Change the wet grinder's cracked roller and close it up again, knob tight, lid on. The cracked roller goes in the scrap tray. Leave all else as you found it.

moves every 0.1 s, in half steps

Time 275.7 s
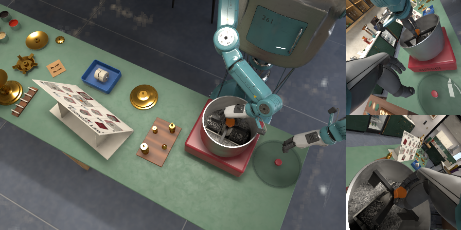C567 R553780359500600501406500533032t516522624i521569625m504569626e544719414 L611771330500600500599500516055t515489624i521418625m504418625e695726371

R500500502500524500500t502527492i499483495e526488493
R500500502500520500500
R500500500500512500500t502531490i499481494m501489496
R500500500500506500500t502534488i499479493m501487496
Rt503536486i499478492m501487495
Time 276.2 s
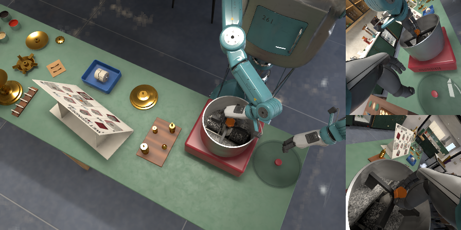C567 R553780359500600501410500545031t516523624i521568625m504569626e549717413 L611771330500600500599500516055t515489624i521418625m504418625e695726371

Rm500487495
Rt503535487
Rt502527492i499483495m500490497
Rt500509498i500494499m501496499
Rt500499500i500501500m501501500
Rt500499500i500501500m501501500
Rt500499500i500502500m500502500
Rt500499500i500502500m500502500
Rt500495500i500506500m500507500
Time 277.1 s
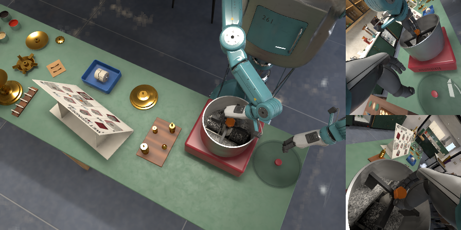C567 R553780359500600501410500545037t516520624i521571625m504572626e549717413 L611771330500600500599500516055t515489624i521418625m504418625e695726371

Rt499489500i500511500m500511500
Rt499491500i500509500
Rt499495500
Ri500502500
Rt500501500
Rt500501500
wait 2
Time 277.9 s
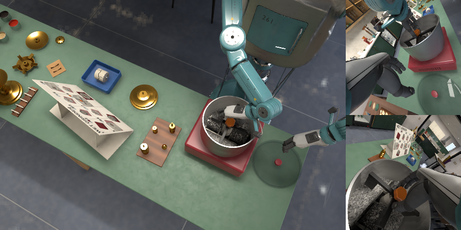C567 R553780359500600501410500545056t515511624i521582625m504582626e549717413 L611771330500600500599500516055t515489624i521418625m504418625e695726371

R502500498500488500500
R502500498500476500500
R500500498500462500500e456498504
R498500498500450500500
R500500500500436500500
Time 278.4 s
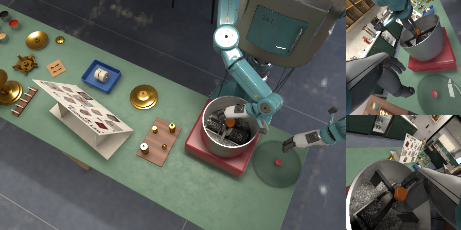C567 R553780359500600500402500520056t515511624i521582625m504582626e541717414 L611771330500600500599500516055t515489624i521418625m504418625e695726371

R502500500500426500500
R502500500500420498500
R502500500500420498500
R502500500500420500500
R502500500500418500500
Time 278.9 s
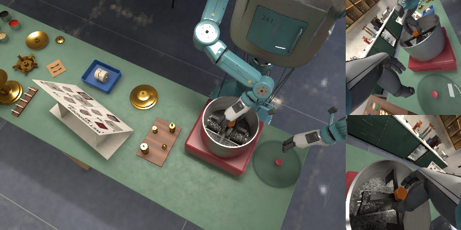C567 R553780359499600500412499452056t515511624i521582625m504582626e523716419 L611771330500600500599500516055t515489624i521418625m504418625e695726371

R502500502500418500500
R500498502500420500500
R500500500500420498500
R500500500500420498500
R500500500500418500500
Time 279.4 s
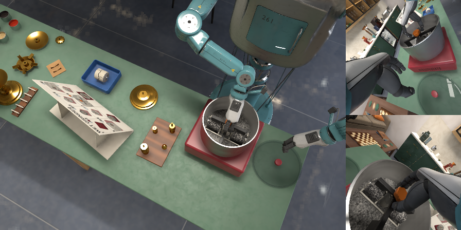C567 R554780359499600500467500406056t515511624i521582625m504582626e507711427 L611771330500600500599500516055t515489624i521418625m504418625e695726371

R500500502500418500500e458470526
R500500502500418498500
R498500502502422498500
R498500500502430498500
R498498498500438498500
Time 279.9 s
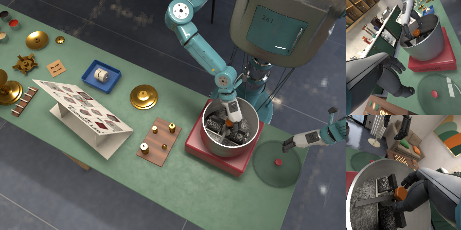C567 R554780360499600500536501407056t515511624i521582625m504582626e500703431 L611771330500600500599500516055t515489624i521418625m504418625e695726371

R500498498500444498500
R498498498500448500500
R498500498500448500500
R500502500500448500500e500560510
R500502502500446500500e506570509
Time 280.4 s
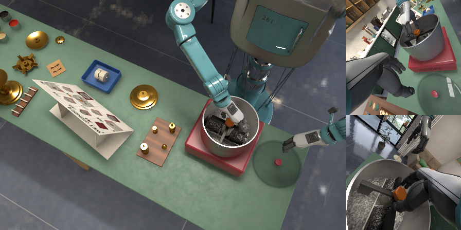C567 R554780359499600500575500434056t515511624i521582625m504582626e501704431 L611771330500600500599500516055t515489624i521418625m504418625e695726371

R499500504500446500500
R502498502498454500500
R500500500498466500500
R500500500500480500500
hold
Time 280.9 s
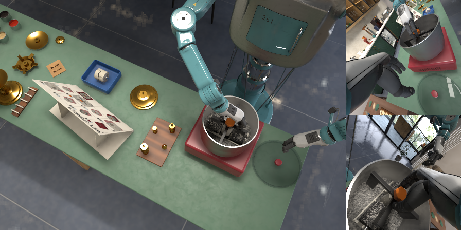C567 R553780360500600499593500463056t515511624i521582625m504583626e505712430 L611771330500600500599500516055t515489624i521418625m504418625e695726371

hold
hold
Rt500505500i500495500m500494499
hold
Rt500505500i500495500m500495500
Rt500504500i500495500m500495500
